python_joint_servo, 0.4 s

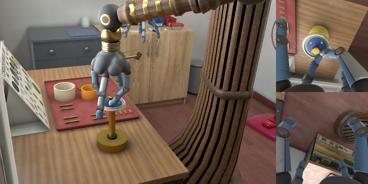R joints 105 105 -123 142 73 -57 -53, 297 -498 160, 0 0 -100, 0 100 0, 195, tips 0 -110 179, 109 0 179, 0 109 179, -109 0 179. L joints 87 96 -107 115 88 -72 10, 512 542 204, 0 0 -100, -96 29 0, 7, tips 0 14 178, 131 0 169, 0 -13 179, -122 0 174. Torso joints 422. Base. Camera 521 1506 681, -10 -90 -42, -100 9 4
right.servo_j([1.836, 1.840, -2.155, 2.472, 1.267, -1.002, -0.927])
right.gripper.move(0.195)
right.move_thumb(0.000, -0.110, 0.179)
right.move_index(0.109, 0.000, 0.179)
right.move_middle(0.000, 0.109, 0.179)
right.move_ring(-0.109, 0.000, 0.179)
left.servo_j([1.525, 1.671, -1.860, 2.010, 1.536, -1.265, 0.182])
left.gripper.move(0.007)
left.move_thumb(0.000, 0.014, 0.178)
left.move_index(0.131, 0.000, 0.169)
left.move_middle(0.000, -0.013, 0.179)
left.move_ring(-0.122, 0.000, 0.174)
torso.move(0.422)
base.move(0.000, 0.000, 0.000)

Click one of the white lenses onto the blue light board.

left.servo_j([1.522, 1.655, -1.874, 2.003, 1.517, -1.258, 0.183])
left.gripper.move(0.000)
left.move_thumb(0.000, 0.010, 0.176)
left.move_index(0.130, 0.000, 0.169)
left.move_middle(0.001, -0.007, 0.176)
left.move_ring(-0.130, 0.000, 0.170)
